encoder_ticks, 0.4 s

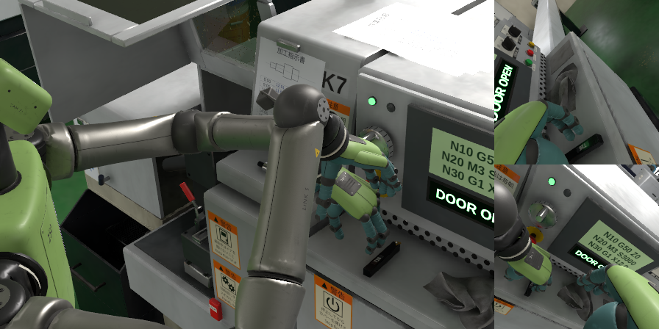R joints 91 31 -52 93 71 -98 30, 580 -117 1274, 0 0 -100, 92 40 0, 96, tips 15 -12 123, 21 106 124, 4 106 125, -13 107 122, -28 104 102. L joints 78 19 -64 85 61 -76 9, 629 -10 1099, 12 10 -99, -66 75 0, 49, tips 15 -14 125, 23 -78 126, 6 -78 125, -10 -40 66, -21 -39 60. Camera 278 -991 1934, 14 83 -54, 98 -20 -6
3089,2401,1460,3101,2855,931,2390,96,15,-12,123,21,106,124,4,106,125,-13,107,122,-28,104,102,2941,2265,1318,3019,2744,1189,2151,49,15,-14,125,23,-78,126,6,-78,125,-10,-40,66,-21,-39,60

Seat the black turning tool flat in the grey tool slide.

3089,2401,1460,3102,2855,931,2391,96,15,-12,123,21,106,124,4,106,125,-13,107,122,-28,104,102,2944,2222,1313,2951,2769,1217,2058,34,15,-22,124,23,-69,125,6,-71,125,-10,-40,66,-21,-39,60
